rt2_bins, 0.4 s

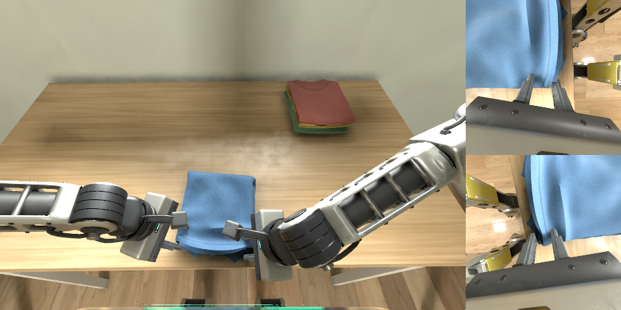R 219 -35 828, 14 32 -94, 98 5 17, 28. L 244 118 828, 6 -35 -94, -94 28 -17, 33. Base. Head 0 54. Camera 113 0 1320, 58 0 -81, 0 -100 0

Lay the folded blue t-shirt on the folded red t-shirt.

0 125 127 128 128 128 126 179 123 129 128 128 128 128 164 128 128 128 128 128
